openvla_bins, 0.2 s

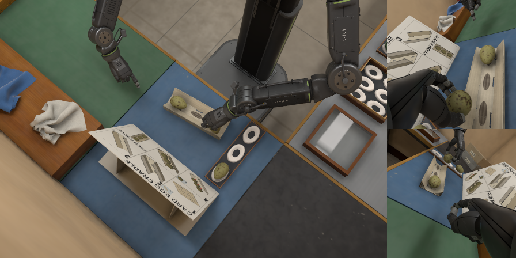R -245 -191 1459, 0 31 95, 59 77 -25, 0, tips 27 66 79, 24 92 102, 5 34 54, -8 32 49, -18 31 46. L 72 -24 1406, -1 31 95, 95 -28 10, 39, tips 12 -11 104, 20 -63 106, 5 -63 105, -8 -35 47, -18 -35 43. Base. Camera 1419, 1 -31 -95

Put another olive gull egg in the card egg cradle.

128 128 128 128 128 128 0 128 128 128 128 128 128 128 128 128 128 128 128 128 128 128 120 122 130 127 121 107 76 129 128 128 128 129 128 128 128 128 127 127 128 128 128 128 128 128 128
